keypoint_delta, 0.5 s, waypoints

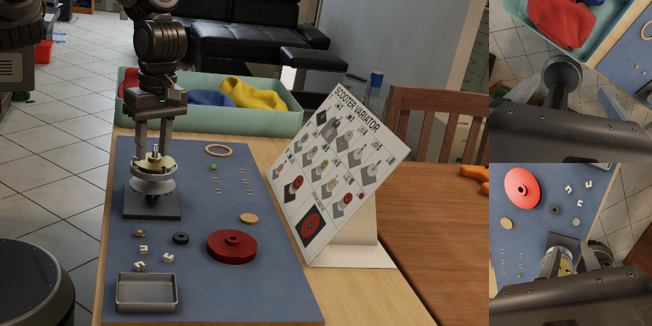R -117 434 1002, 1 100 0, -77 0 -63, 38. L -319 299 1624, 0 100 0, 52 0 -85, 110. Base. Camera 623, 5 40 92, 99 -13 0

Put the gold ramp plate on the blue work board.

R494497581503499503495499497 L500500500 B500500500
